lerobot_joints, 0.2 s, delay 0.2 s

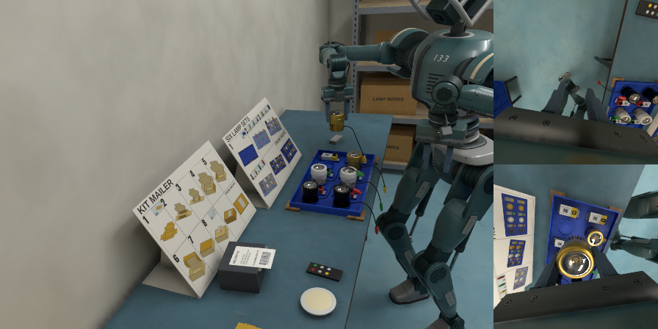R joints 84 49 -80 125 -89 97 -6, 361 -170 1023, 0 0 -100, -99 16 0, 58. L joints 69 85 -56 132 -83 101 92, 310 335 1058, 0 0 -100, 70 -71 0, 39. Torso joints 436. Base. Camera 968 1135 1605, -16 -87 -47, -97 23 -10
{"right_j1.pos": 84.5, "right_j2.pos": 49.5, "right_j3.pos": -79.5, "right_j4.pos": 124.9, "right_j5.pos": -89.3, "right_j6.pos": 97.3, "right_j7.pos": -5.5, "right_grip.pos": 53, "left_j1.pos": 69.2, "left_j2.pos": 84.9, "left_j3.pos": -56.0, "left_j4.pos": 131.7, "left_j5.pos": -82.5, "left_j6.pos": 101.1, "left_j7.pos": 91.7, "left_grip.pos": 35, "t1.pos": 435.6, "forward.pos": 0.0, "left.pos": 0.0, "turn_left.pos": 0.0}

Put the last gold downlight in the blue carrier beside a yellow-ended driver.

{"right_j1.pos": 82.5, "right_j2.pos": 51.0, "right_j3.pos": -80.6, "right_j4.pos": 121.4, "right_j5.pos": -92.3, "right_j6.pos": 95.6, "right_j7.pos": -10.7, "right_grip.pos": 47, "left_j1.pos": 69.1, "left_j2.pos": 84.9, "left_j3.pos": -56.0, "left_j4.pos": 131.7, "left_j5.pos": -82.5, "left_j6.pos": 101.1, "left_j7.pos": 91.7, "left_grip.pos": 35, "t1.pos": 435.6, "forward.pos": 0.2, "left.pos": 0.0, "turn_left.pos": 0.0}
